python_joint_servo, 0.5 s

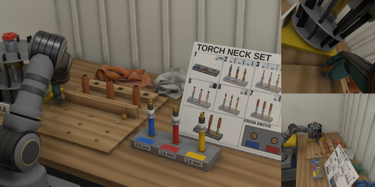R joints 1 37 32 93 -4 21 -27, 523 267 26, 0 0 -100, 64 76 0, 11, tips 12 29 104, 18 53 106, 3 51 105. Torso joints 470. Base. Camera -610 -789 792, 76 47 -45, 51 -86 -5
arm.servo_j([0.015, 0.652, 0.558, 1.626, -0.067, 0.360, -0.469])
arm.gripper.move(0.011)
arm.move_thumb(0.012, 0.029, 0.104)
arm.move_index(0.018, 0.053, 0.106)
arm.move_middle(0.003, 0.051, 0.105)
torso.move(0.470)
base.move(0.000, 0.000, 0.000)

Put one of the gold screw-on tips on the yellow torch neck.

arm.servo_j([0.058, 0.591, 0.592, 1.629, -0.044, 0.421, -0.481])
arm.gripper.move(0.000)
arm.move_thumb(0.013, 0.037, 0.101)
arm.move_index(0.017, 0.045, 0.104)
arm.move_middle(0.003, 0.047, 0.104)
